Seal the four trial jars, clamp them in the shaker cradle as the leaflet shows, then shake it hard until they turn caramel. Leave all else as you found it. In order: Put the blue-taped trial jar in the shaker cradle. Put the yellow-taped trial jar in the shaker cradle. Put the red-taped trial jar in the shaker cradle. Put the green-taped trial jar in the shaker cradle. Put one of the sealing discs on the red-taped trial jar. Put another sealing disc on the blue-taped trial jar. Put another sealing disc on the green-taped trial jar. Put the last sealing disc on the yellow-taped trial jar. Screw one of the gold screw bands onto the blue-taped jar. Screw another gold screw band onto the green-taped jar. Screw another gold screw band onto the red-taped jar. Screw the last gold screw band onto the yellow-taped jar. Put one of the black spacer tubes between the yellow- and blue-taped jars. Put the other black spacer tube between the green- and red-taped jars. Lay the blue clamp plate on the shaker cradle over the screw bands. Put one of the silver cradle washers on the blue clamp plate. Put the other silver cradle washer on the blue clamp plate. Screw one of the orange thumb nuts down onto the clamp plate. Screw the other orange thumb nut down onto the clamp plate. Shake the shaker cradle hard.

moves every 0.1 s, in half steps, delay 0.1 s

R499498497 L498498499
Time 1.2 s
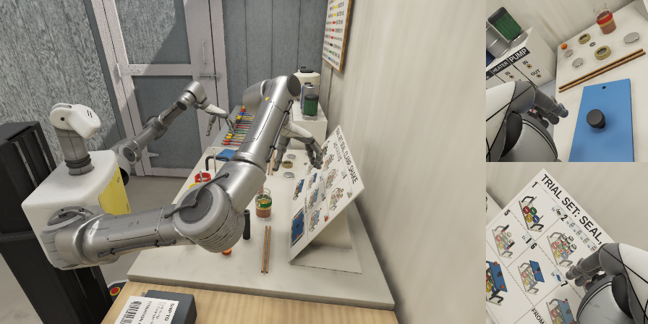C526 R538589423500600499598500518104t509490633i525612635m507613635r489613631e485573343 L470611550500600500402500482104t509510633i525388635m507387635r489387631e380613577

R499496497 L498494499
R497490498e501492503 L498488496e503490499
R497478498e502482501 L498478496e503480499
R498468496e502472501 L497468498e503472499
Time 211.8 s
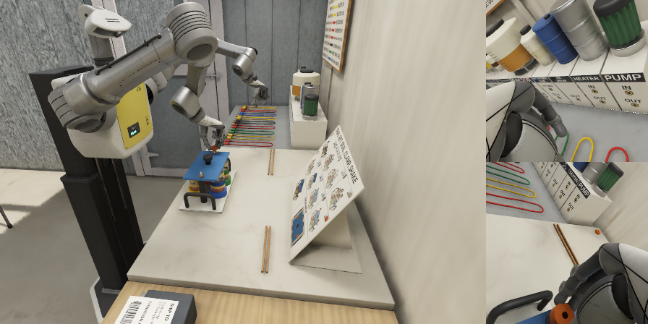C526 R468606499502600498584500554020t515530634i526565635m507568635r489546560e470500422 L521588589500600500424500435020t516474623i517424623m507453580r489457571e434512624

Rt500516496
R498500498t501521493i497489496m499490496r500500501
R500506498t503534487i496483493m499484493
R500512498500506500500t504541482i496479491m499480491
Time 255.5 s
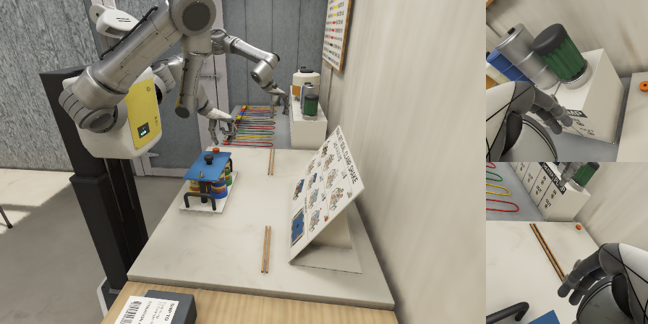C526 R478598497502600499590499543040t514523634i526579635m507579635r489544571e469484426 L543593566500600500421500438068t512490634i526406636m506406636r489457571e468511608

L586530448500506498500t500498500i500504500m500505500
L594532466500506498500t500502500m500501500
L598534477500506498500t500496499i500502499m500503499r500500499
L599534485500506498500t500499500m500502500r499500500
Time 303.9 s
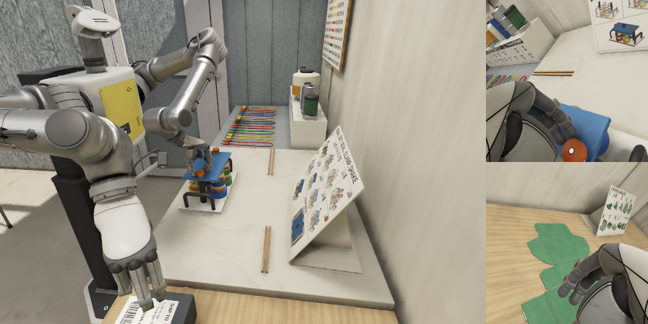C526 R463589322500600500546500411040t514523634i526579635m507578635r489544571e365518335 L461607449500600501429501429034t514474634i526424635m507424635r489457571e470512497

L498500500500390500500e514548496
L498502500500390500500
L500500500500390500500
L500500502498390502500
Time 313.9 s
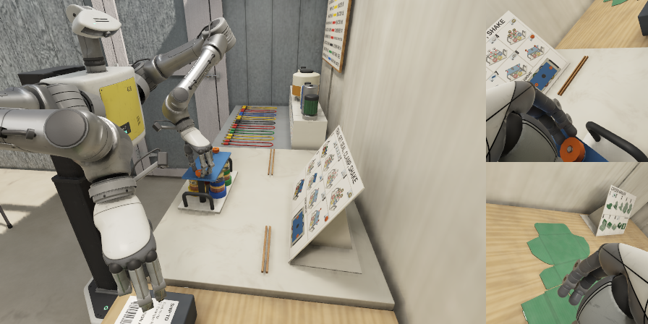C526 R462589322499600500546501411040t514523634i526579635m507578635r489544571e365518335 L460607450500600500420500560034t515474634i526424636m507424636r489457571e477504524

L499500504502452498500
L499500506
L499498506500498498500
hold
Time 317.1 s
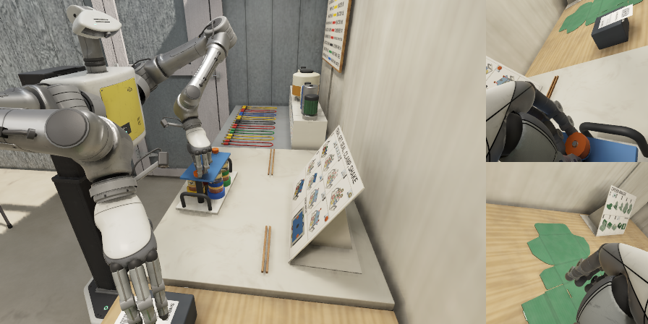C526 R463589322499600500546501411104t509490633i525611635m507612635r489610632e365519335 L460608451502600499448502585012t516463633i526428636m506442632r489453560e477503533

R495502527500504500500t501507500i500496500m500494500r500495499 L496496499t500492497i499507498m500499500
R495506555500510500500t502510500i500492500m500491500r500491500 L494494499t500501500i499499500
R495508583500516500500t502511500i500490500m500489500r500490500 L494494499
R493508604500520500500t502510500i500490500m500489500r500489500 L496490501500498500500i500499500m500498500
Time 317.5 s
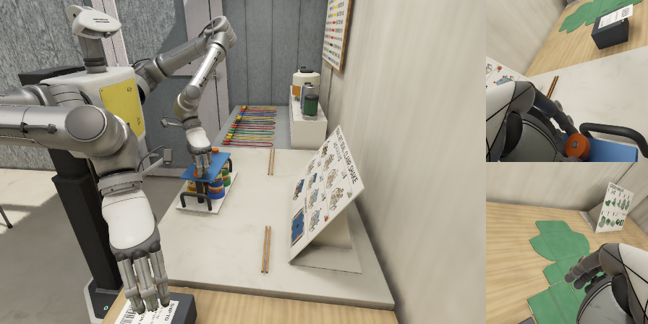C526 R462590329500600500542500409090t510499634i525605635m507605635r489605631e367518335 L460608451502600499448501585015t516465634i527427637m506442632r489453560e477502533

R493510614500520500500t502510500i500490500m500489500r500489500 L497468504500492500500t500499499i500499500m500498500
R491512614502520502500t502511500i500489500m500489500r500489500e588462513 L500446516500482500500t500501499i500497499m500496500
R488512610509520505500t502511500i500489500m500489500r500489500e587462517 L506442546500454500500t499506500i500495499m500490501r500501503e477452525
R488510606517520506500t502511500i500489500m500489500r500489500 L514450575500426502500t498510501i499494500m501486503r500501506e479460527
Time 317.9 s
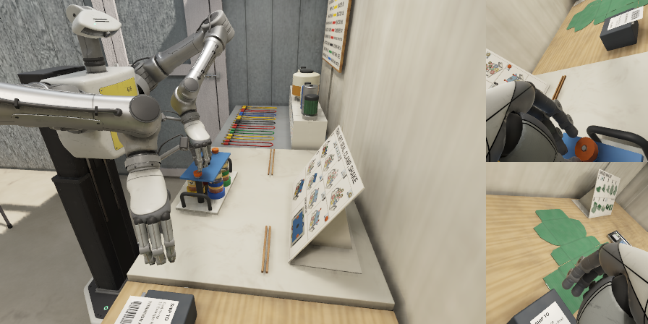C526 R461593352500600501528501404063t512512634i524592635m507591635r489591631e379512336 L460600453502600499440502580018t516466633i527424636m506439632r489453560e475498534

R492510606527520507500t501509500i500489500m500489500r500494500 L518464592500410502500t498510501i499495500m501486503r500501506e482472520
R494510606533522508500t500502500i500495500m500495500r500495500 L521476596500406502500i499499500m501491502r500501506e488480514
R494514606537522507500t500502500i500495500m500496500r500496500 L524488594504406512500i500501499r500502505e495494527
R494514608539520505500t500499500i500499500m499500500 L525494596505406526500i500502499m500498500e503506552
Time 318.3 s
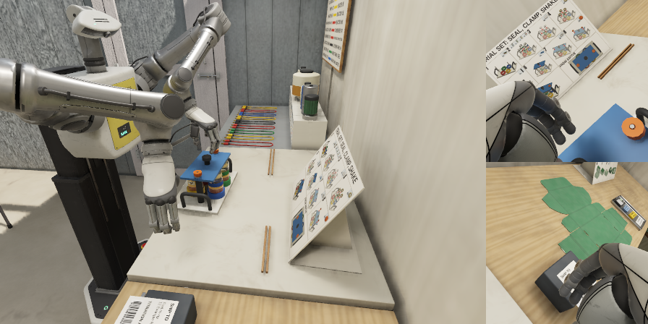C526 R459595374497598519513520403044t514520634i524581635m507580635r489582631e393507340 L464594471499600498405500530039t514476634i526419636m507423635r489455568e471491540

R494516608543520503500t500508499i500495499m500497499 L527500601503404540500r500501502e508522590
R494516606545520502500t500500501i500499500m500499500 L528502605496404547500i500501500m500499500e504536625
R491520604544520500500t500502500i500499500 L526508608484406550500r500500501e494552652
R489522602544520498500t500498501i500501501m500501501 L526514608474406550500e478564670
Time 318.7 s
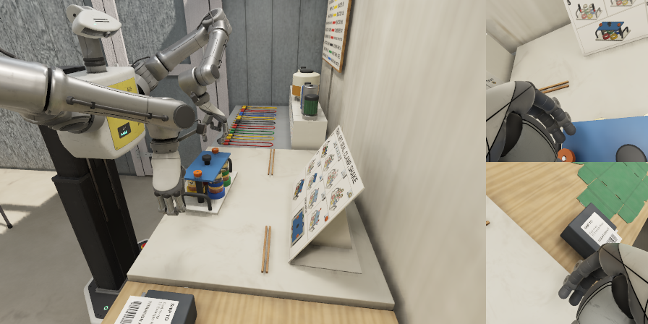C526 R458599397500588547499547412038t514523634i524578635m506578635r489579631e401507342 L470594490474596488411472465039t514477634i526421635m507422635r489457571e472494558

R489528604544520496500 L524526606466408547500e458574677
R487532603544520494500 L519540602461408539500e439580669
R488536592540518495500 L512562595457416530500e425582655
R490542576535514493500 L507576584456428522500e420580629
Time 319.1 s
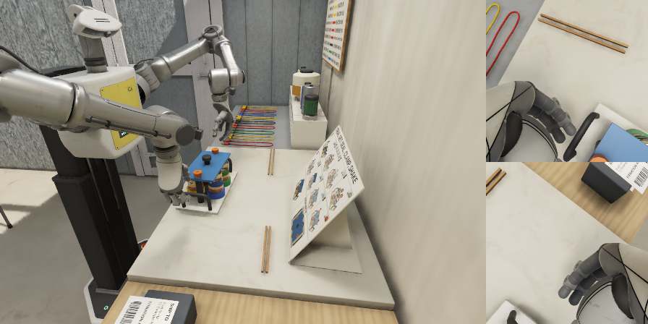C526 R456605419511571570489570430040t514522635i524578636m506579636r489579631e406511342 L475600510469577444461436433039t514477634i526422635m507422635r489457571e463508594

R494550543531510494500 L504578558460452517500e436572595
R498550514526504495500 L502564530467476510500
R499532496516502496500 L501538510480492505500
hold
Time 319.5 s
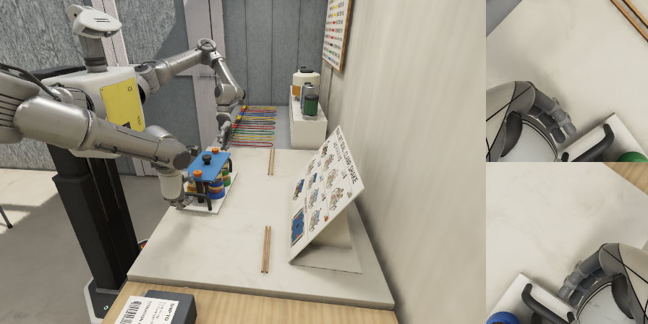C526 R455613428517557580488582444040t514522635i524578636m506579636r489579631e410518341 L476613519482557420488418444039t514477634i526422635m507422635r489457571e450523615

R499500496 L498500498
hold
hold
hold
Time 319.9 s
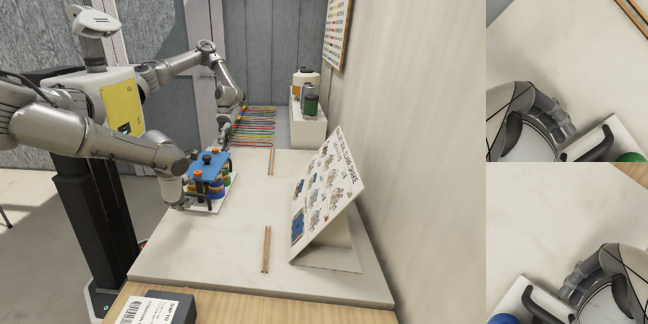C526 R456615427517555582488584447040t514522635i524578636m506579636r489579631e410520340 L476614519482555418489416447039t514477634i526422635m507422635r489457571e449525616

R498500500 L498500498
L498500496
hold
R498500500
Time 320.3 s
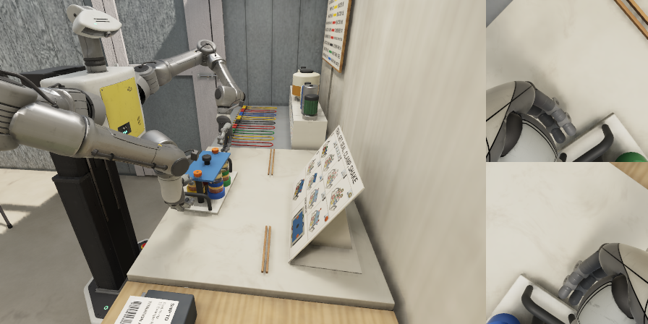C526 R456615427517555582488584447040t514522635i524578636m506579636r489579631e410520340 L476614519482555418489416446039t514477634i526422635m507422635r489457571e449525616

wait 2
Lt500501501i500498501
Lt499508501i500490502m500494501r500501505
Lt497519502i500480502m500483502r499499526
Lt496528499i499472499m500475501r498471553
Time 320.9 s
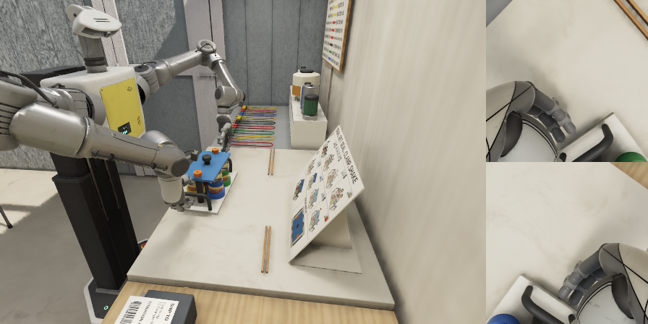C526 R456615427517555582488584447040t514522635i524578636m506579636r489579631e410520340 L476614519482555418488416446043t514479635i526418636m507420635r489457572e450525615

Lt496525498m499474500r498441553
Li499486497m499481498r500440532
Li500494499r501458508
Lr501481499
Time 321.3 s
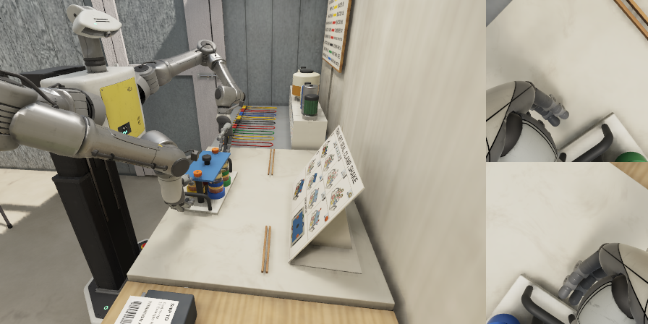C526 R456615427517555582488584447040t514522635i524578636m506579636r489579631e410520340 L476614519482555418488416446104t509509633i525389635m506389636r488401633e450525615

Lr501490499
Rt501505500i500495500m500496500r500497500 L498500498t501495501i500507501m500504500r500504499
R498502502t501507500i500493500m500494500r500495500 L498502496t501491501i500510501m500508500r500510499
R499506506r500495500 L497506494t502489500i500512500m500510500r500510499
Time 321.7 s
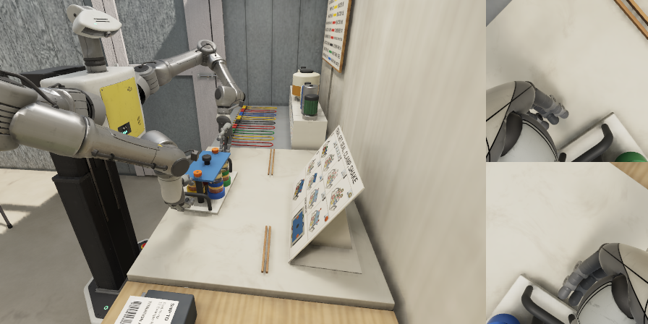C526 R456615427517555582488584447035t514525635i524576636m506577636r489578631e410520340 L476615519482555418488416446101t509507634i525392636m506389635r489392632e450525615

R499508510t500502499i500498499m500499499r500495500 L497508492t502490500i500510500m500511500r500508500
R499508510t501508498i500494498m500497499 L496510488t502491500i500510500m500511501r500509500
R499512510t500501500i500499500m500498500r500499500 L494512487t502490500i500510500m500511500r500511500
R500514512t500504499i500498500m500499500r500499500 L492514487t502489500i500511500m500511500r500511500
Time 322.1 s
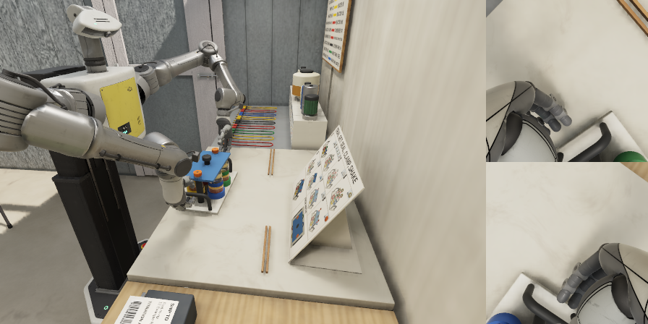C526 R456617429517555582488584447023t516532633i524569635m506572635r489572631e412521341 L476617517482555418489416447074t511494634i525406636m506403636r489404631e452526614

R502514514t501512497i499493499m500497499 L492516487t502490500i500511500m500511500r500511500
R502514514t500499500i500501500m500499500 L494516487t502490500i500511500m501511500r500511500
R502516514t499496501 L494516485t502491500i500511500m501511500r500511500
R502516518 L494516483t501491500i500511500m500511500r500511500
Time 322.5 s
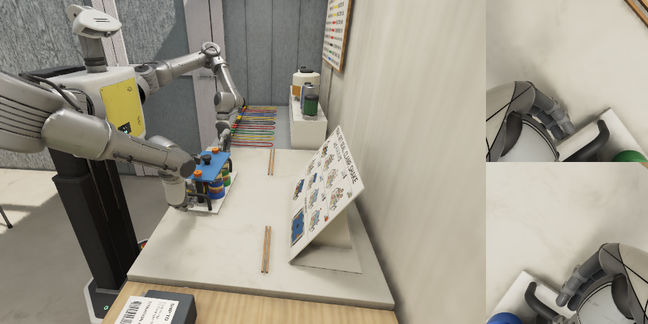C526 R457620432517555582488584447016t516537633i524567635m506570635r489571631e417522343 L475620514482555418488416447047t513481634i525419636m507417635r489418631e455528611

R503516520 L493516479t501491500i500506500m500511500r500505500
R503514524 L493514477t501492500i500505500m500505500r500505500
R503514526 L493514477t500497500m500504500
R501510520 L494512483t500497500
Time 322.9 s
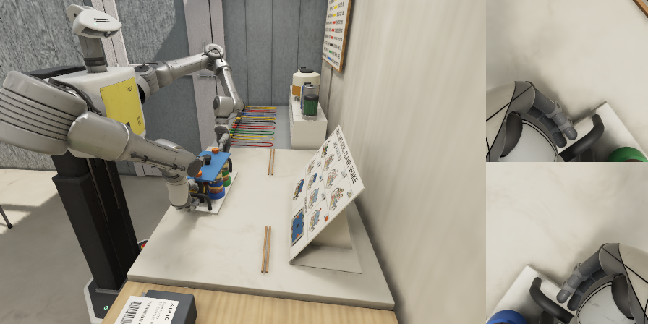C526 R458624436517555582488584447023t515531634i525570635m506571635r489571631e424524346 L474624509482555418488416447027t515471634i525428636m507428635r489427631e460530608

L495506491t500496499i500504499m500503499
Lt500499500i500500499m500501500
Li500499500
Lm500499500
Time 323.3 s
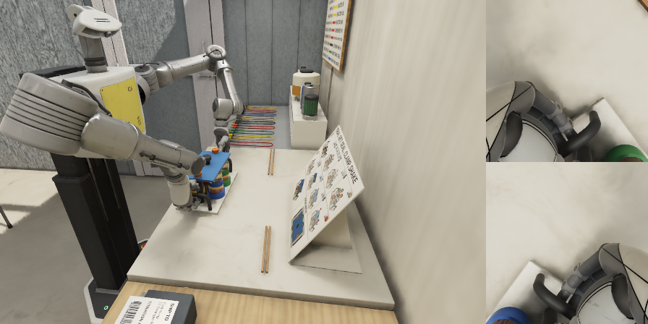C526 R458625438517555582488584447023t515531634i525570635m506571635r489571631e427525347 L473625507482555418488416447022t515469634i525431635m507430635r489428631e462531605

hold
Rt500501500i500499500m500499500r500498500 Lt500499500i500502500m500502500r500502500
Rt501504500i500496500m500495500r500495500 Lt501496500i500505500m500505500r500505500
Li500506500
Ri500495500m500495500r500495500 Lt501496500i500506500m500505500r500505500
Rt500503500i500495500m500495500r500495500 Lt501497500i500506500m500505500r500505500
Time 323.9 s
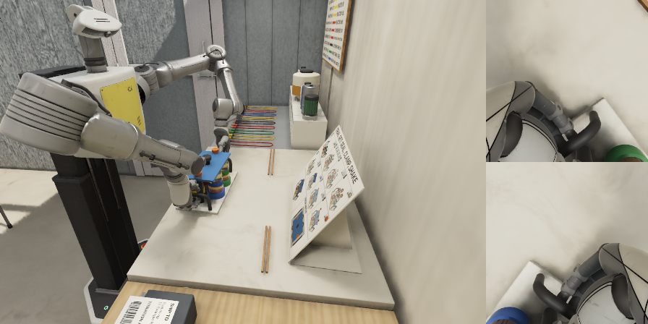C526 R458625438517555582488584447017t516534634i525567635m506567635r489567631e427525347 L473625507482555418488416446017t516467634i525433636m507434635r489432631e462531605

Ri500495500m500495500r500495500 Lt501497500i500506500m500505500r500505500
Rt500503500i500495500m500495500r500495500 Lt501497500i500506500m500505500r500505500
Rt500503500i500495500m500495500r500500499 Lt501497500i500506500m500505500r500505500
R498498502t500503501i500495500m500495500r500501500 Lt501497500i500505499m500505500r500505500
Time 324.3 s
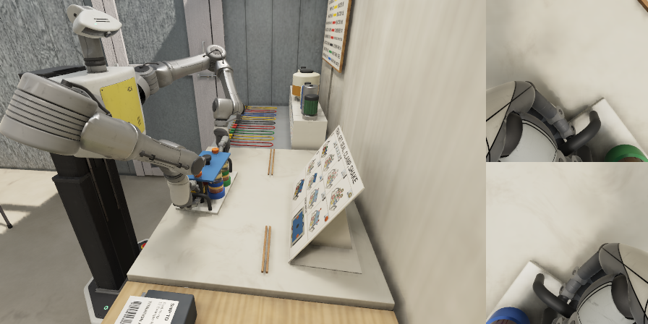C526 R458625438517555582488584447008t516537634i525562636m506561635r489563632e427525347 L473625507482555418488416446007t516463634i525440636m507439635r489438631e462531605

Rt500503501i500500499m500500499 Lt501497500i500502499m500504500r500505500
Rt501504500i500500499m500501499 Lt501496500i499501499r500500499
Rt501506499 Lt500494498i498506498m500502499r500503499
Rt501508498i499496499m500498499r500498499 Lt502478491i497515494m499506496r500505498
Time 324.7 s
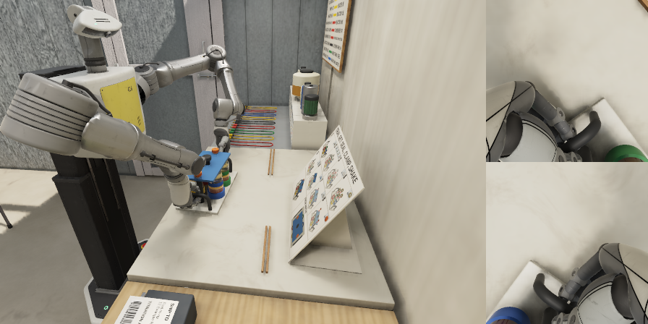C526 R458625438517555582488584447004t517540635i525561635m506560635r489564632e427525347 L473625507482555418488416447001t517460634i525442636m507444636r489441632e462531605

Rt502522491i498486495m500492497r500496498 Lt504465482i495523489m499510494r500506497
Rt504535481i496478490m499488494r500494498 Lt505463479i494525487m499511494r500508497
Rt505539477i496476488m499487493r500494498 Lt504464480
Rt505538478m499489494 Lt504465481m500508496r500506498
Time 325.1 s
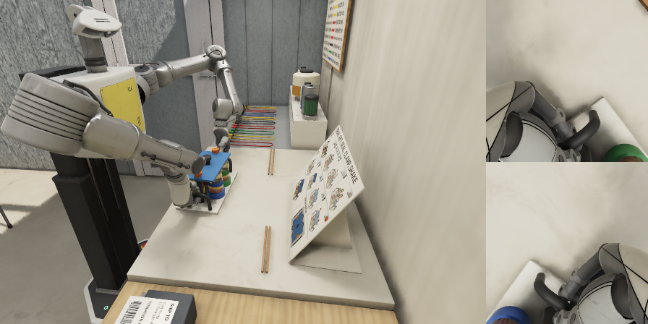C526 R458625438517555582488584447000t517544634i525560635m507559635r489563631e428525348 L473625507482555418488416447000t517457633i526445635m506447634r488443631e462531605

Rt504536479r500494498 Lt504465481r501506497
Rt504535480 Lt504465481r501507497
Rt504535480 L499496504500498500500t504465480
Rt504535480 Lt504465480r500506497
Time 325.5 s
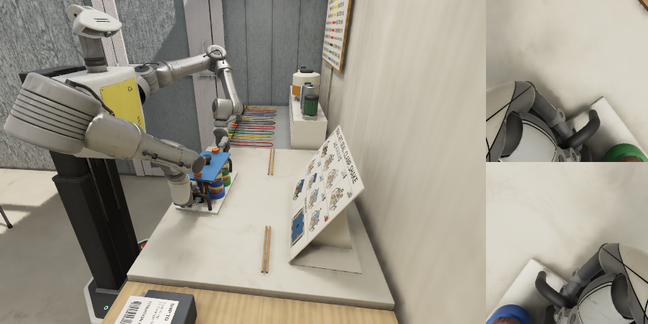C526 R458625439518554582489584447000t518547633i524559635m506557634r489561631e428526348 L473625507482555418488416447000t518456633i525445635m508448634r489444631e462531605

Rt504535480r500494498 Lt503465481
Rt503535480 Lt503465481r500507497
Rt503535480 Lt503465481r500506497
Rt503534480 Lt503465481
R497490492t503534480 L501490506t503465481m498507496e496492502
R497480492t503534481r500494497 L501478506t503465481i494523488e493484505
R495458491t502534481i497476488m500490495r500493497 L499456504t503465481
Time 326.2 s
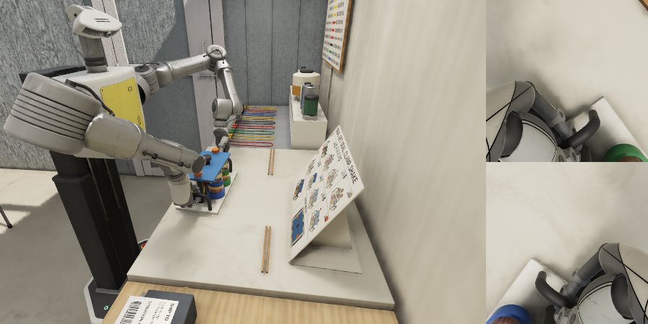C526 R458625439518554582489584447000t518547633i524559635m506557634r489561631e428525348 L473625507483555418489416447000t518456633i525445635m508448634r489444631e463530605

R493438491t502534481 L497438504t503466481i494524488
R495428491500500500500t502534481e460464489 L497428506t503466481
R495432493t502534481i497476488e462466489 L497430508t503466481
R497444494t502534481e468476490 L499442508t503466481i494525487
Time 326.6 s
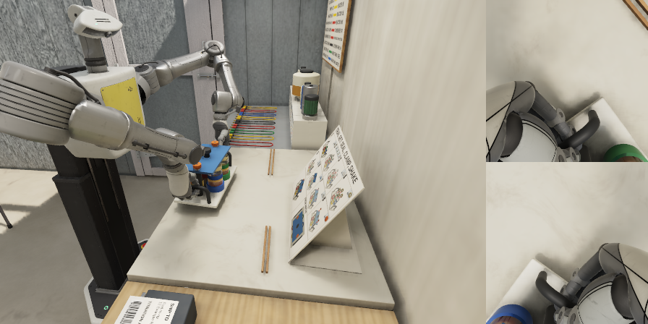C526 R458617439518555582489584447000t518547633i524559635m507556634r488561631e423520346 L473617506483555418489416446000t518456632i525444635m507448634r489444631e460525606

R499458494t502534481e475486491 L501458508t503466481
R497476492t501533481e483492494 L501474508t502466481
Rt501533481 Lt502466481
R495492493t501533481 Lt502466481r500507497
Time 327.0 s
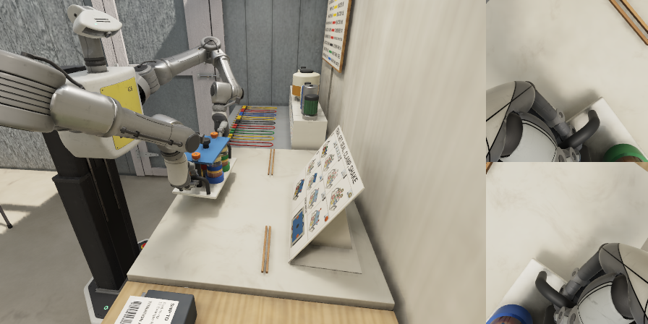C526 R458607439517554582489584447000t518547633i524559635m507556634r488561631e419516345 L473607506483555418489416446000t518456632i525444635m507448634r489444631e457521608

Rt501533481 Lt502466481
R497472492t501533481 L499472508t502466481
R499370490t501533481 L501368508t502466481
R496274488t501533482e391430482 L501270506t502466481e425414528
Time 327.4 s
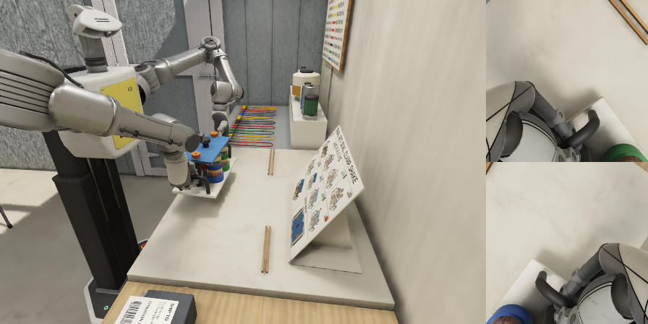C526 R459606439517554582489584447000t518547632i524559635m507556634r488561631e418515345 L473606506483555418489416446000t518456632i525444635m507448634r488444631e456520608

R487310490t505536479i496476488r500494498e414446489 L493306507t505464480i493526487m499510494r501506497
R485438492t505536479e471488496 L491436509t505463480m499511494
R499612492t505537479m499489494e538536497 L509614509t505463480
R507716489t505536479i496477489r501494498e583572503 L517722510t505463480r500505498
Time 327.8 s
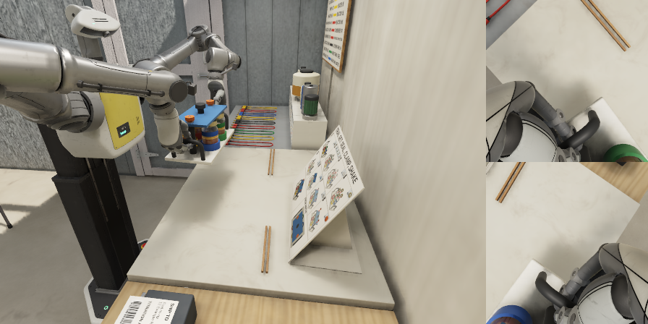C526 R457575438518555582489584446000t518547632i524559635m507556634r488560631e404505344 L472575506484555418488417446000t518456633i526444636m505449633r489444631e447508611

R499676490t505536479e567564503 L507682511t505463479
R491544491t505536479e510518497 L498546512t505463479m501509495r501505498
R487372494t505535479r500493497e440454490 L485368512t505463480r501506497
R487268496t504535479r500492497e406426490 L477262513t505463480
